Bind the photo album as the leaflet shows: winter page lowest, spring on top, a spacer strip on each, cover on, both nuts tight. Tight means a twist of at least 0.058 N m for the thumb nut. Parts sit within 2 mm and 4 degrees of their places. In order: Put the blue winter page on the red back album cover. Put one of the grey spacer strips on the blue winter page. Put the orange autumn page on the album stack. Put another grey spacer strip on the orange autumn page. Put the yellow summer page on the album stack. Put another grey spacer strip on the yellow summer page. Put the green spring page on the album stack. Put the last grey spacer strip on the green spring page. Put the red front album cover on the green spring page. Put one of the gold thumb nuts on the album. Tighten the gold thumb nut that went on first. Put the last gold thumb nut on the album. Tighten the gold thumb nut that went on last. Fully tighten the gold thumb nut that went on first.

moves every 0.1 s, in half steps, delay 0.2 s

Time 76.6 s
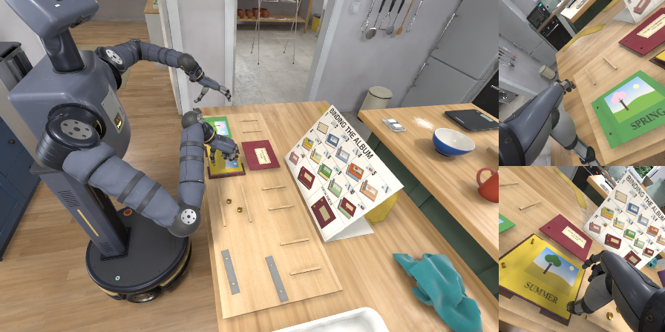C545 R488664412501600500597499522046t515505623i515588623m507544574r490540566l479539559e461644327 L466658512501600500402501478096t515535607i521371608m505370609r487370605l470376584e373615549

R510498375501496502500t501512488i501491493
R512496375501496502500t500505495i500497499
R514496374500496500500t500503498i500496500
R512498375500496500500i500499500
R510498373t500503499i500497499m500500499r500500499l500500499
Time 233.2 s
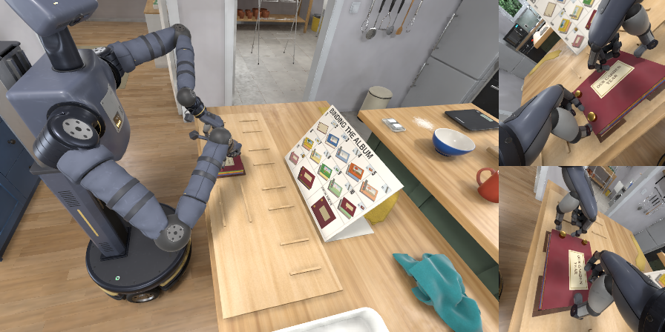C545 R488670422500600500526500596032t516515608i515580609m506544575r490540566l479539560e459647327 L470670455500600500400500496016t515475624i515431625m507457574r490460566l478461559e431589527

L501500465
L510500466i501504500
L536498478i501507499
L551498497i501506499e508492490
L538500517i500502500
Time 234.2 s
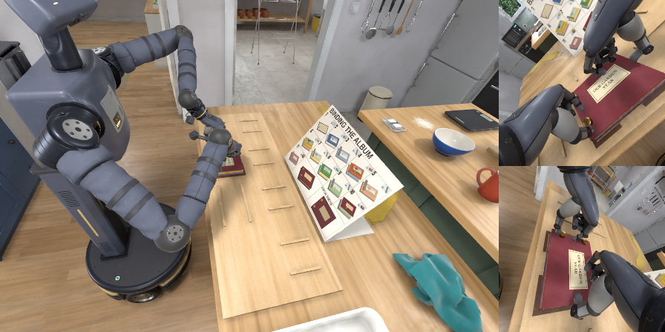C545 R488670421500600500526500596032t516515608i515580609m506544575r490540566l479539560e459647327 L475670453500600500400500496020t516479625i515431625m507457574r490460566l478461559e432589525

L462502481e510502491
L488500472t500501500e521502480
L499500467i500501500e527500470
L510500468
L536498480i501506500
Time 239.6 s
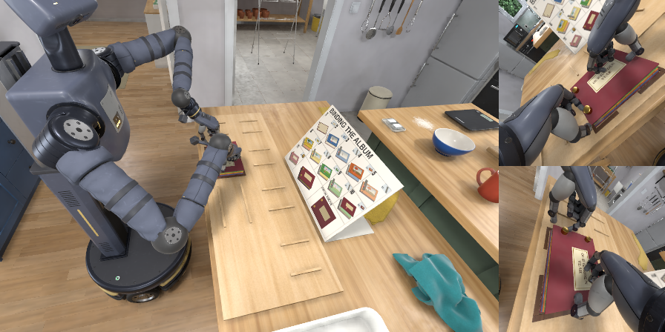C545 R488675422501600500527499596032t515515608i516579609m506544575r490540566l479539560e457649327 L468670452500600500400500496018t515475624i515428625m507457574r490460566l478461559e432591525

R499512496t502498502 L501500465e527498470
L522498473i502507499e520498476
L549500489i502508499e512496484
Ri499501501 L548500508i501502500
Rt502497502 L525502524i500499500
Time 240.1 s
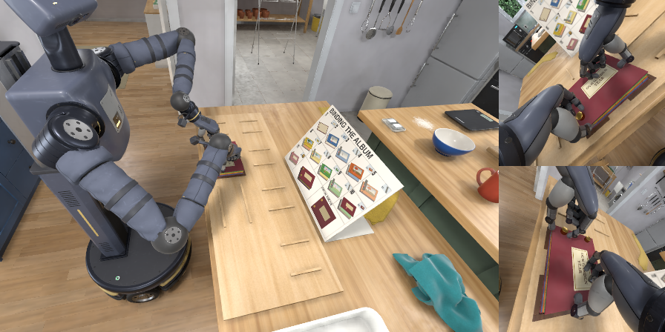C545 R488675422501600500526500596031t515515608i516579609m506544575r490540566l479539560e457649327 L473670446500600500400500496016t515475624i516432625m507457574r490460566l478461559e438590519

Ri499502501 L506502531i499498500
L501500535t496498500i499499500
L482502526
Rt501498501i500501500 L455506510e487502514
Rt499500500i500499500 L454504492t500499500
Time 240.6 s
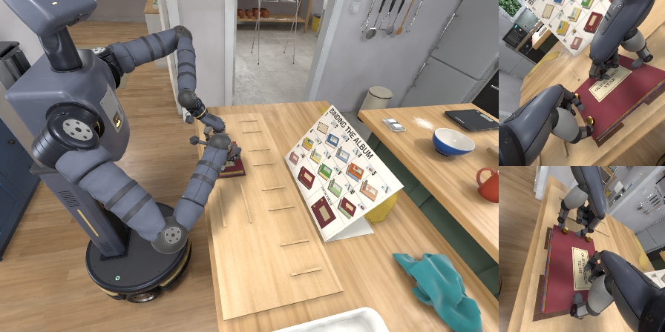C545 R488675422501600500526500596033t516514609i515580610m506544575r491540566l479539560e457649327 L475670452500600500400500496019t515478625i515431625m507457574r490460566l478461559e434590524

Rt499501500i500499500 L479500477
Rt499501500 L498500468
Ri500499500 L502502462
L521502472
L551502488e514494482
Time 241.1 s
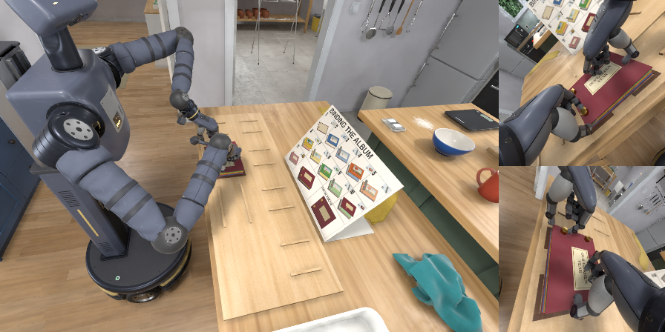C545 R489675422500600500526500596033t516514608i515580609m506544575r490540566l479539560e457649326 L468670447500600500400500496018t515476625i515428626m507456574r490460566l478461559e436591521

R498512501 L552500509
L526502526
L503502534
L497504536
L479506528
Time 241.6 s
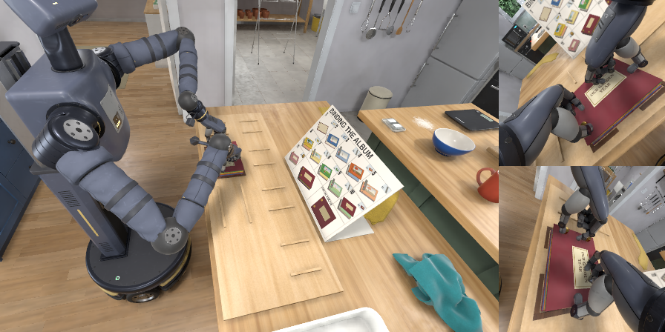C545 R488675421500600500527500596032t516514608i516580608m506544575r491540566l479539560e457649326 L476670449500600500400500496020t518479625i515430625m507457574r490460566l478461559e435590522

L452510515e484508517
L454508492e502504499
R499512498 L479502475
L495502466
L502502462
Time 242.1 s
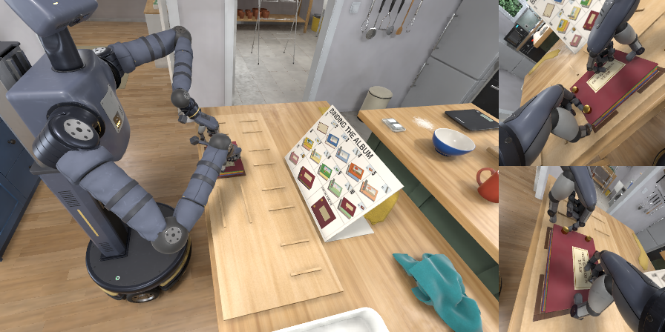C545 R488675422500600500526500596032t515514608i516579608m506544575r490540566l479539560e457649327 L468671452500600500400500496018t515476625i515430625m507457574r490460566l478461559e432591525

L523502469
R498514499 L550502487
L548500510e498490501
R499512502 L524500529
L505500536
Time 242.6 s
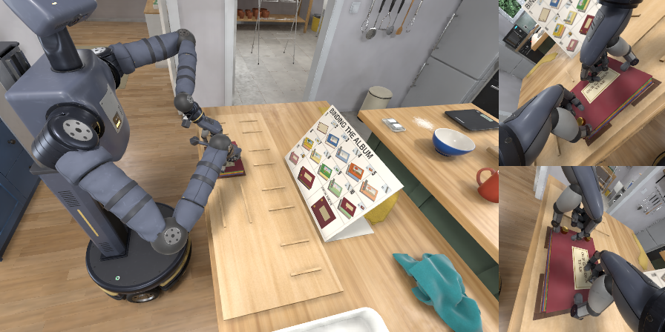C545 R488675421501600500527500596032t515514608i516580608m506544575r491540566l479539560e457649326 L475671447500600500400500496018t515477625i515431625m507457574r490460566l478461559e438591520

R498512501 L499502535
L494502522t498496499
L482502501
L479500483
L489500480
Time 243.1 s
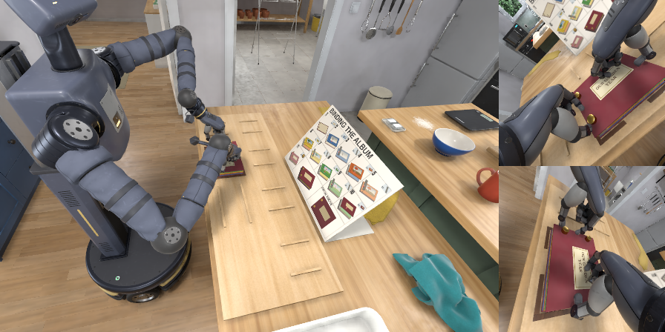C545 R488675422500600500527500596032t515514608i516579608m506544575r490540566l479539560e457649326 L473671453500600500400500496017t515476624i515431625m507457574r490460566l478461559e433591525

L494502487
hold
hold
hold
hold
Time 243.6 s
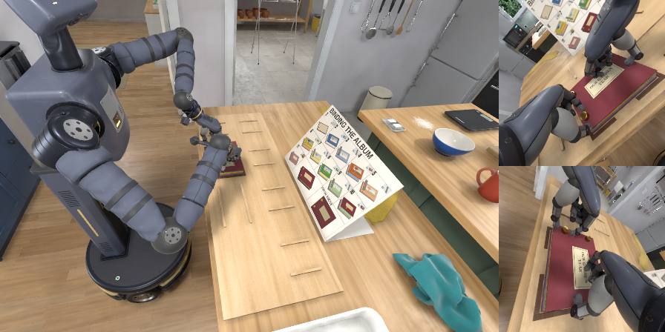C545 R488675422500600500526500596032t515514608i516579608m506544575r490540566l479539560e457649327 L471671450500600500400500496017t515476624i515431625m507457574r490460566l478461559e435591523

hold
hold
R498514501
hold
R498512501
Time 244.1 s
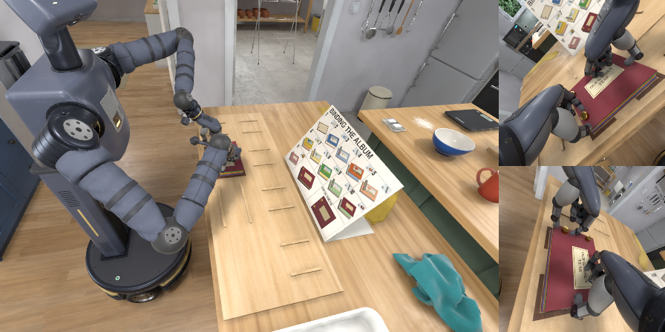C545 R488675422501600500527500596032t515514608i516579608m506544575r491540566l479539560e457649327 L471671450500600500400500496017t515476624i515431625m507457574r490460566l478461559e435591523

hold
hold
hold
hold
hold
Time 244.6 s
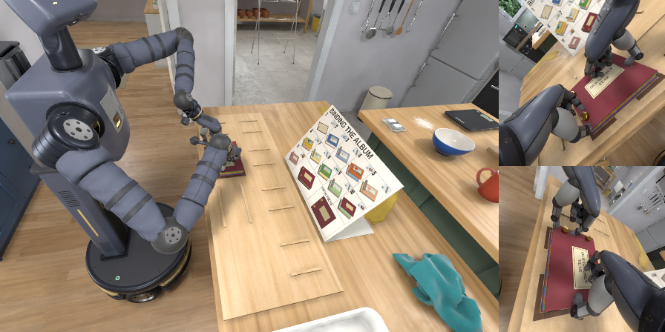C545 R488675422500600500527500596032t515514608i516579608m506544575r491540566l479539560e457649327 L471671450500600500400500496017t515476624i515431625m507457574r490460566l478461559e435591523

hold
hold
hold
hold
hold
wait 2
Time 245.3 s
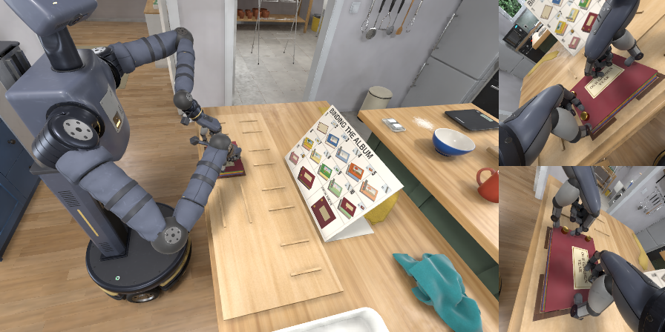C545 R488675422500600500527500596032t515514608i516579608m506544575r491540566l479539560e457649327 L471671450500600500400500496017t515476624i515431625m507457574r490460566l478461559e435591523

hold
hold
hold
hold
hold
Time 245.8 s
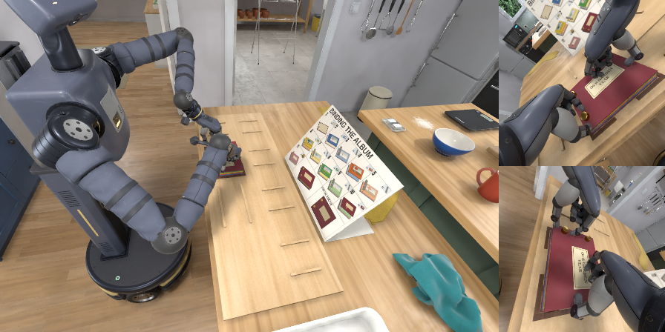C545 R488675422500600500527500596032t515514608i516579608m506544575r491540566l479539560e457649327 L471671450500600500400500496017t515476624i515431625m507457574r490460566l478461559e435591523

hold
hold
hold
hold
hold
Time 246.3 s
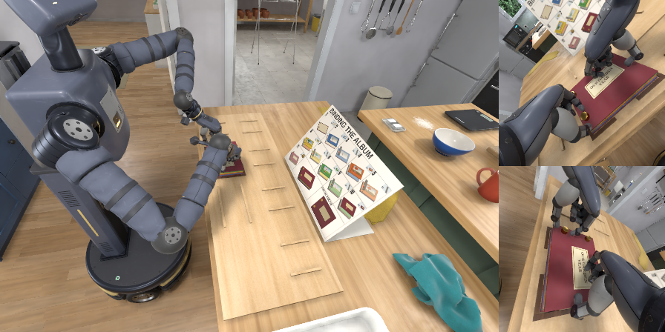C545 R488675422500600500527500596032t515514608i516580608m506544575r491540566l479539560e457649327 L471671450500600500400500496017t515476624i515431625m507457574r490460566l478461559e435591523

hold
hold
hold
hold
hold
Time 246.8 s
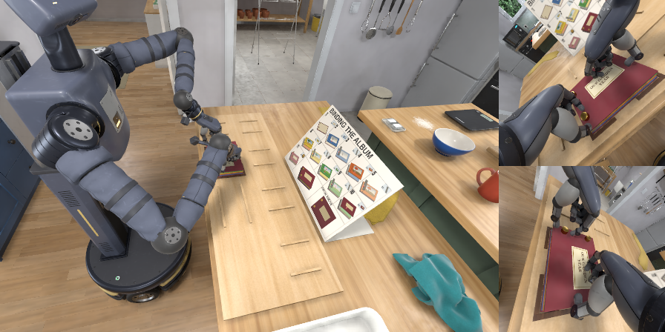C545 R488675422500600500527500596032t515514608i516579608m506544575r490540566l479539560e457649327 L471671450500600500400500496017t515476624i515431625m507457574r490460566l478461559e435591523

hold
hold
hold
hold
hold
